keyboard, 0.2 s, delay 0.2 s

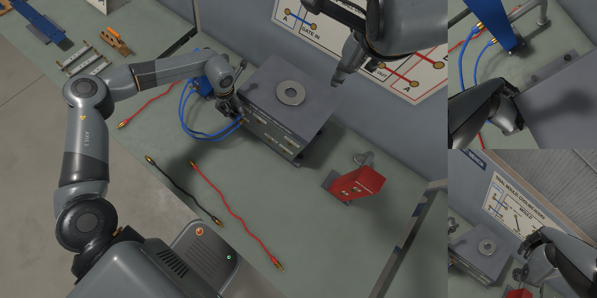R 214 318 266, 0 100 0, 63 0 78, 30, tips 17 24 124, 26 70 125, 6 70 125, -13 40 67. L 58 730 410, 61 71 -36, 57 -70 -42, 17, tips 16 -30 123, 25 -63 124, 6 -63 125, -14 -43 56. Base. Camera 871, 0 94 34, 100 0 0

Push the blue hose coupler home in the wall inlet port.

L> a2 s3 z2 thumb 0 2 0 index 0 1 0 ring 0 2 4
